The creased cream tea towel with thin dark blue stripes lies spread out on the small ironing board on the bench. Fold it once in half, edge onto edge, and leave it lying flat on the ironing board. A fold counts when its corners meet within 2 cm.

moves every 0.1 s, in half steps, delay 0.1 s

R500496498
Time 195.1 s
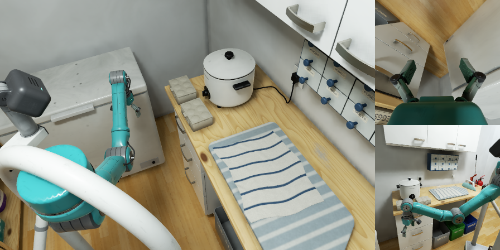C547 R399757516500600500409500543096

R504492496506500500500
R508484492514498500500
R520464486522494498500
R532442482530492496497
R542426476534490494500
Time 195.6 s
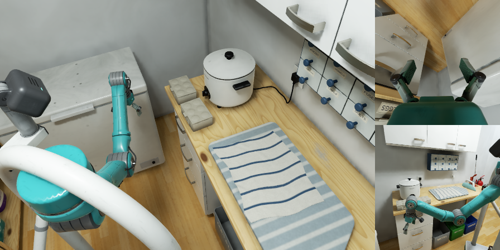C547 R403750514501599516408495539096

R548416475534488494495
R552410473532486494500
R556410473532486494497
R562422469528486490500
R570438465524484486495
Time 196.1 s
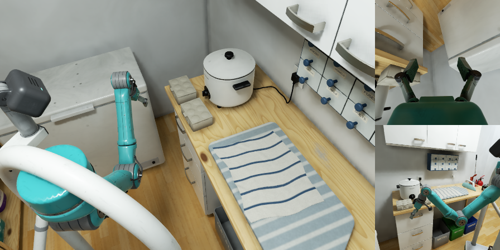C547 R417727507503589545403491524088

R580458459516482482500
R591474455508480476496
R597486451502480474500
R599490451500480472496
R599492451500480472500
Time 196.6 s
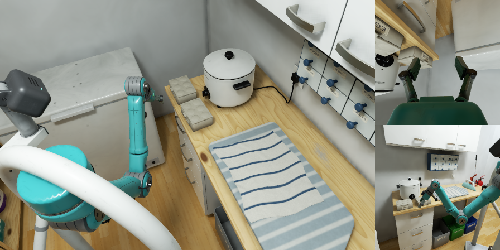C547 R439721496510584553401507507077

R599494451498480472495
R601492451496480472500
R599492449494482472496
R599492451494482474500
R599494455492480474495
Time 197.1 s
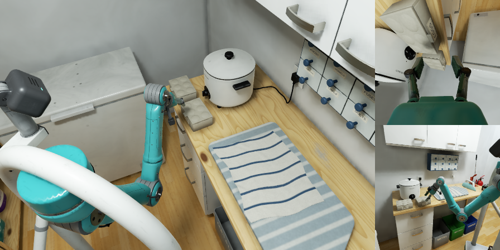C547 R466719483521581554406532487065

R600496459488478476500
R598498463486476478496
R598500467486474478500
R596500471484474478495
R594500473482476478500
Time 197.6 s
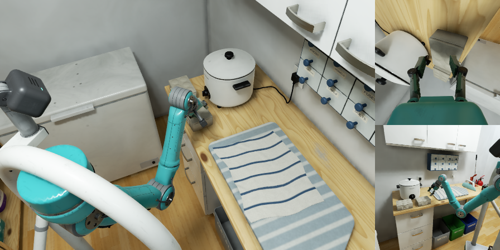C547 R493719473526582551421548462053

R592502475480476480496
R592502475478476480500
R590500475478476482496
R590502475476476484500
R590504477474476486500
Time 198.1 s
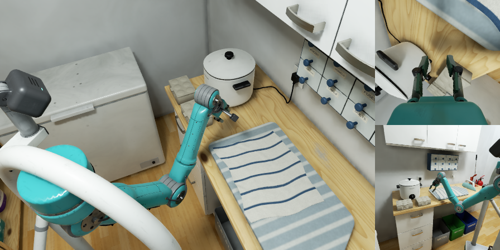C547 R519720466530586541442550436042

R592510481472478490497
R596514483470480496495
R598518487470482500500
R596520489468484504500
R594522491468486506497
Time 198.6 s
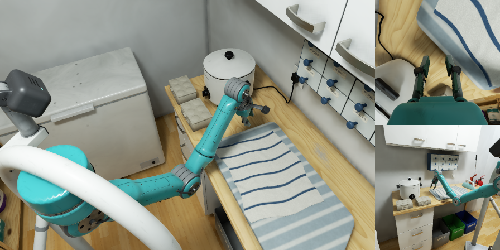C547 R546725462527594522459531414037

R598524489468486504496
R590522491470484502500
R578518493476486502500
R560514495482490500500
R542510494488494496500
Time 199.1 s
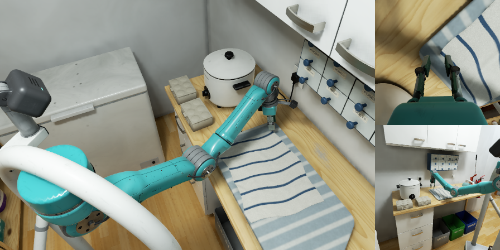C547 R570732459521598499471505404033

R524504498492496496500
hold
hold
hold
hold
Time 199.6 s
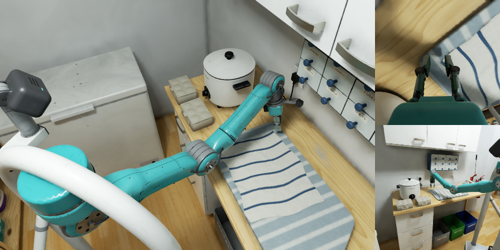C547 R575733459522597494474500403033

hold
R498496498
R496494498
hold
R498496500
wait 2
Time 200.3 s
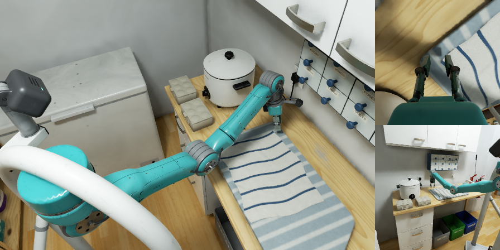C547 R575733459522597494474500404033

R488504496502500504500
R480510492504500510500
R478514490504500512500
R480516492502500510500
R484516496502500506500
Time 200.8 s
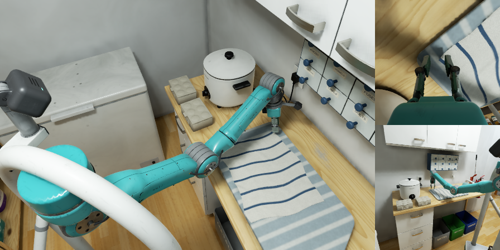C547 R572735458517598496474501404033

R490514496
R492510496500500502500
R494508498
hold
hold
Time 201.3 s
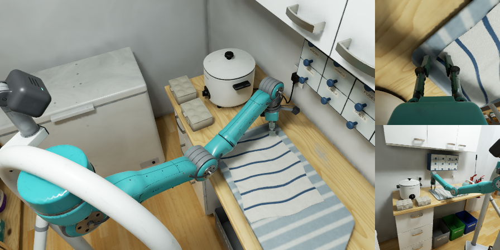C547 R569739457514599497474500404033

R498496498
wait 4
R500498498
hold
R498496498
hold
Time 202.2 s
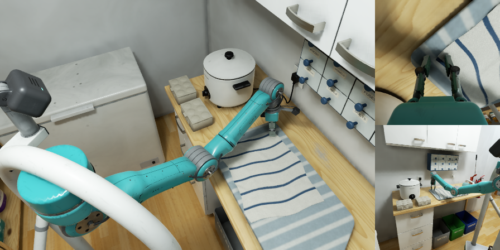C547 R569740457513599496474500404033

hold
R498500498
R498506498
R498510498
R498510500
hold
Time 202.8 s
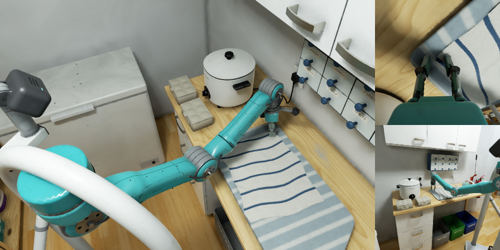C547 R569740457514599496474500404034

R498506500500500500497
R496504498
R496504494502500500492
R496504492502500500485
R496504492
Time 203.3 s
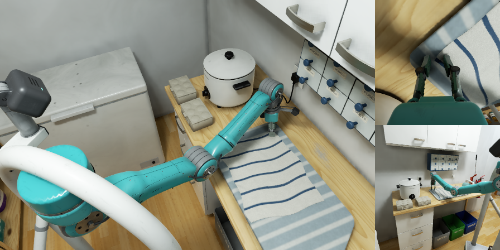C547 R569740457513599496474500404028

R496504492500500498492
R496504490
R496504490500500500494
R496504490500500500495
R496504492
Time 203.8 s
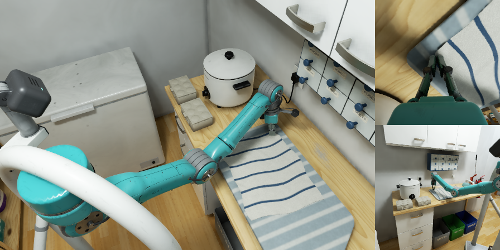C547 R568740455514599496474500404004

R496506494500500500495
R498506494
R498504494
hold
hold
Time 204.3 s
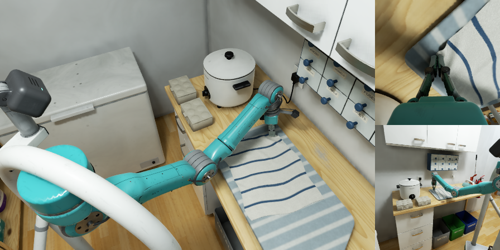C547 R568740454514599496474500404001

hold
R498488490498500494500
R496476482496500486500
R494458474494500476500
R490444464490500470500
R488436458490500468500
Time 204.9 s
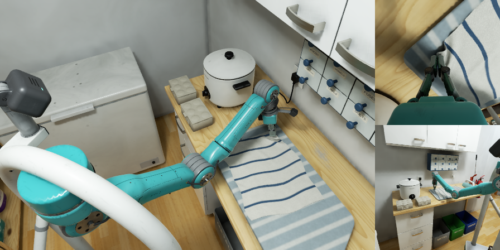C547 R568736450524597494474501403001

R485434454490500466500
R483436450490502468500
R483436446490502470500
R485438444490500472500
R487440440492500476500
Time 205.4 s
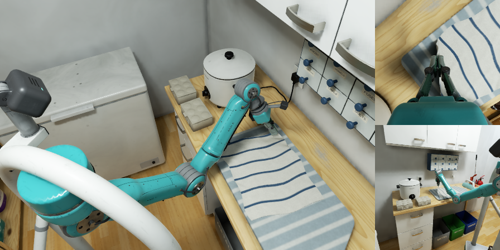C547 R564719438551585487474501403001

R493444436492502480500
R499446434494502484500
R511452432496502488500
R523460434498500492500
R533474444498500498500
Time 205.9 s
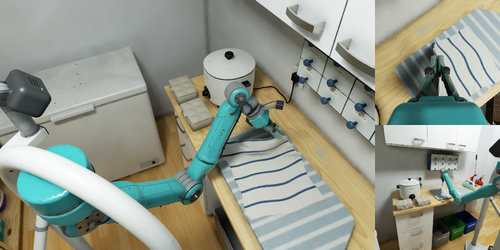C547 R564704419565574482474500403001

R536482458500500502500
R532488472
R522492480
R510496490500500500500
hold
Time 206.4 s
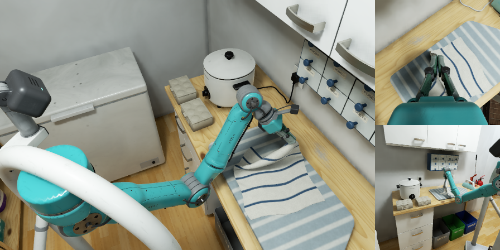C547 R571701411565574482474500403001

R498496498
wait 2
R498498498
hold
R500498496
R508502486502500504500
R516510474504500506500
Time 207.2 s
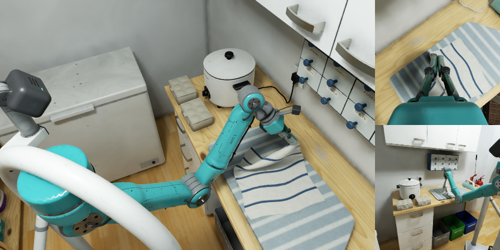C547 R572701410564574482474500403001

R526520462504500508500
R531532452504500512500
R531542448504500514500
R529546450504500514500
R527546452506500516500
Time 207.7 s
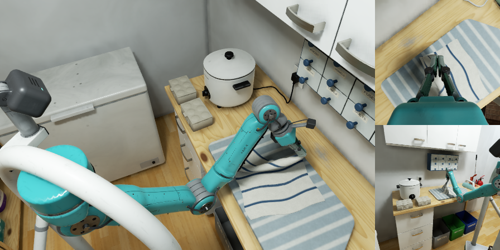C547 R580710399556581485474500404001

R525548452506500516500
R523552452506500516500
R521554454504500516500
R520556458504500518500
R518556464506500518500
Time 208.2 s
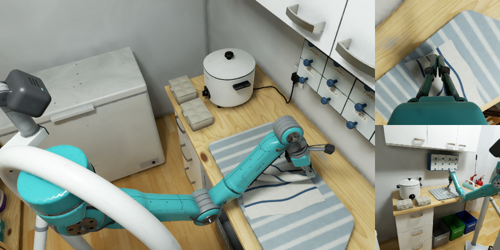C547 R587725386542590488474500404001

R514550470506500518500
R510542476506500516500
R508530482504500510500
R506520488502500506500
R502510494502500504500
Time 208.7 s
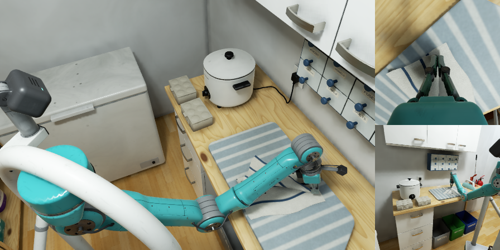C547 R591737380529595492473500404001

hold
hold
hold
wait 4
R492482508498500494500
R488464518496500488500
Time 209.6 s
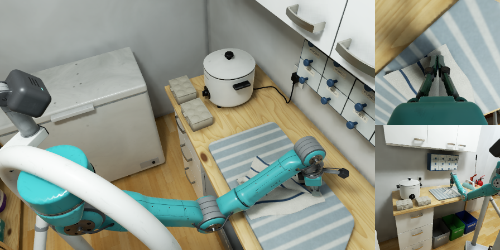C547 R591738380528596493473501404001

R482448528494500482500
R478436534492500480500
R474432540492500480500
R471434544494500482500
R471438546494500482500
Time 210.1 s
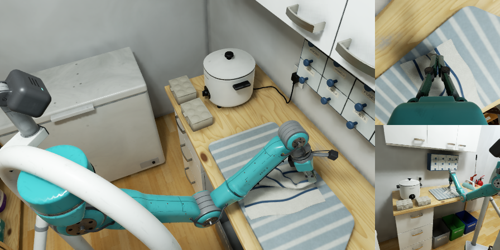C547 R587724388543590488474500404001

R471440546494500482500
R469442550496500482500
R467446554496500484500
R465450556496500486500
R465456560496500488500
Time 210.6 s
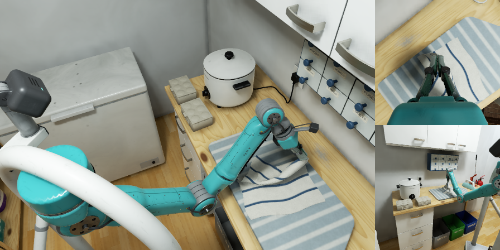C547 R578708403558580484474499404001

R465474566
R467494570
R471514570502500504500
R475528570504500506500
R483538566504500510500
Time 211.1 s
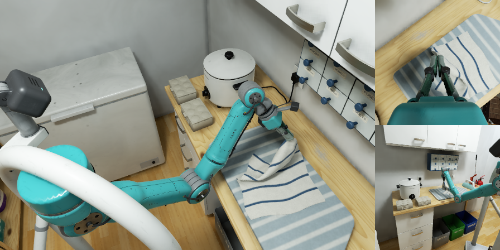C547 R571705420560578483473499404001

R489540558504498514500
R492524532
R494500502502500498500
R498472468498500490500
R503454444496500484500
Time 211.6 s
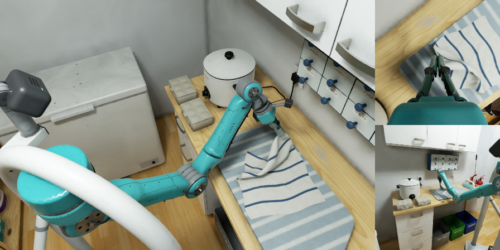C547 R568712431556581484474500404001

R507450432496500486500
R513458430496500490500
R523472426
R529486426
R535506430502502504500
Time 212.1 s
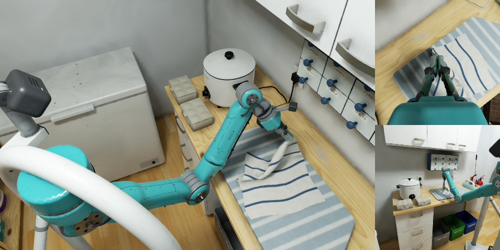C547 R572702412563576483474499403001

R537522434502502510500
R535536438504500514500
R533544442504500514500
R529548444504500514500
R527550444506500516500
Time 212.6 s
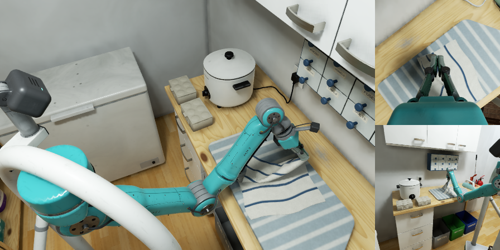C547 R581710397556582484473499404001

R527552446506500516500
R525556450506500516500
R523560454506500518500
R520562458506500518500
R516554466506500518500
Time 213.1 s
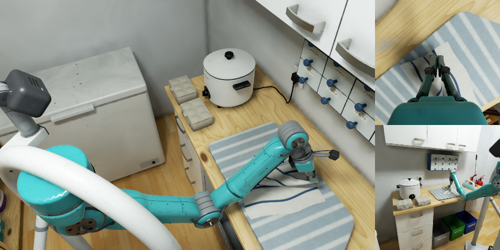C547 R588725383542590488473499404001

R512546474504498516500
R508534482504498512500
R504522488504500508500
R502508494502500504500
hold
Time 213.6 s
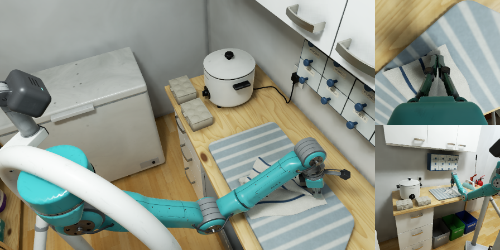C547 R592738377528596492474500403001

hold
hold
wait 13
R498498502500500500513
R498498502500500500525
hold
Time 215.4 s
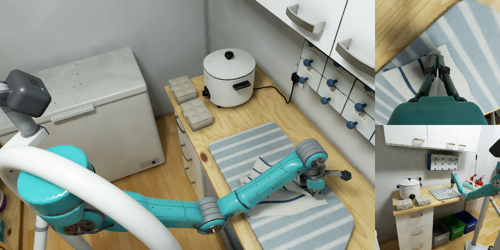C547 R592738377528596492474500403001

R498496498500500500537
R496496492
R494494486500500500513
R494492486
R496488490
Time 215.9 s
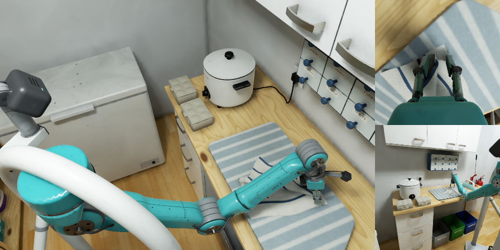C547 R592738375528596492474499403040

R496480494
R496470498500500498500
R492460506502500494500
R486454518502498488500
R476450540498498482500
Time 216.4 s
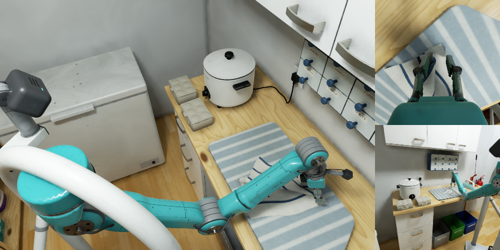C547 R591732375530595492474501403040

R463450562494498480503
R451462575492498480500
R445480579492496482500
R439496577494494486500
R435506575494490490500
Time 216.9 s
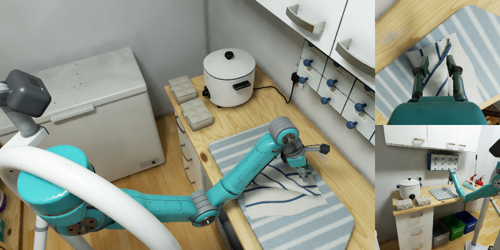C547 R581722392547588489477500403043

R431516569494486492500
R427522565496484496500
R425524563496484498500
R427524561496484498503
R435520553498486498500
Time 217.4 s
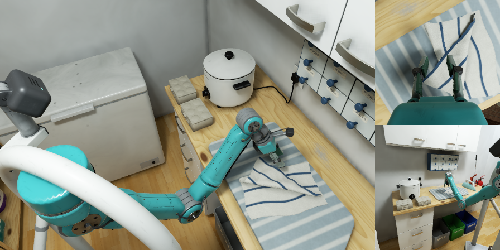C547 R562727411554584492489497401043

R447516543498490498500
R462512532498492498500
R472508522498494500500
R484504512500496500500
hold
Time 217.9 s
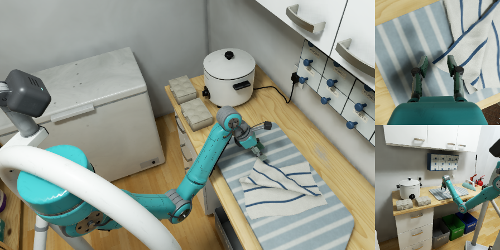C547 R549731422556583495499494400046

hold
hold
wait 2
R500498496
hold
hold
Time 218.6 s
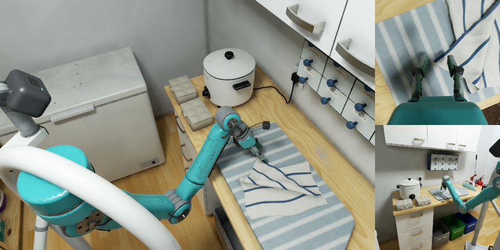C547 R549732423556583495500495400046

hold
R504512496500500510500
R506524492500502518500
R506524492500502512500
R502520496500500506500
R500516498
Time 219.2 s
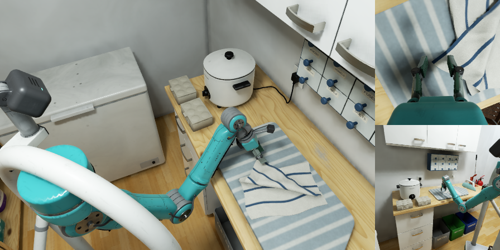C547 R550737422549587495499494400046

R500510498
R498504498
R498500498
hold
hold
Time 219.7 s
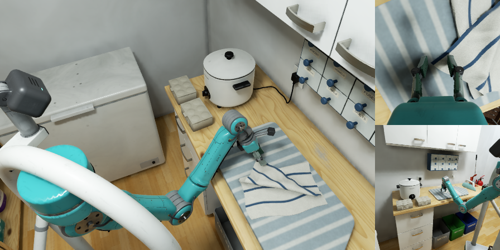C547 R551739422548588495499494400046

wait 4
R498500500
R498504500502498498500
R498508498
R498508498
hold
hold
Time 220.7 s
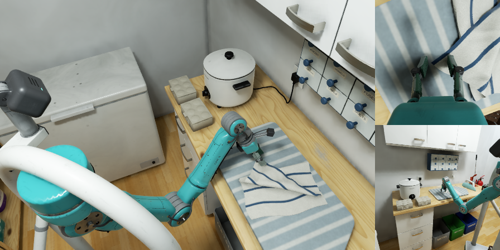C547 R550740422549587497500496400046

R498504496498500502493
R498504492
R498504490498500502486
R500504488
R500506486496502500493
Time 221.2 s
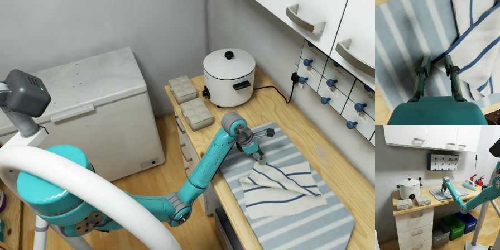C547 R550740421549587497500497400033

R500504486
R500504486498500500490
R500504486498500500492
R500504488498500500492
R500504488
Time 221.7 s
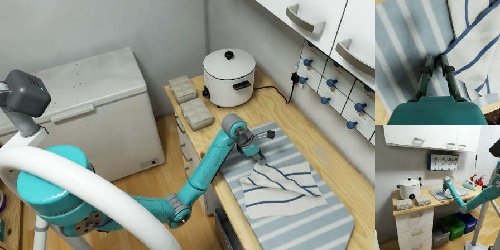C547 R550740419549587497500496400017

R500504488498500502491
R500504488
R500504490
R498502492498500500495
R498504494
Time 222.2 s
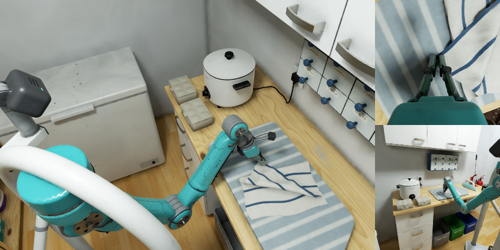C547 R550740417548587496500496400002

R500502496
R500502496
hold
hold
R496484490502504494500
R492468482504506488500
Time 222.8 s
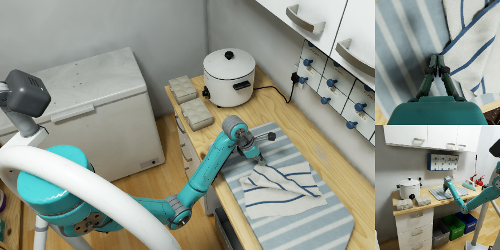C547 R550740416549587496500495400002

R488448470506508482500
R486436462506508478500
R483432452502508478500
R481436446498508480500
R479442442498506482500
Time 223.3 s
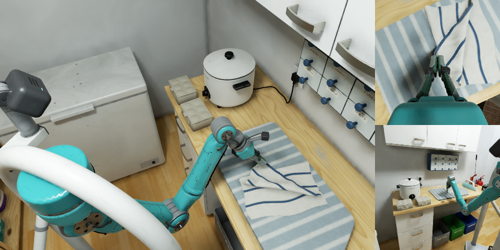C547 R547725406563577496493500400002

R479450438498506484500
R477464430498508486500
R477482426498508490500
R477504424498508496500
R479526426500508502500
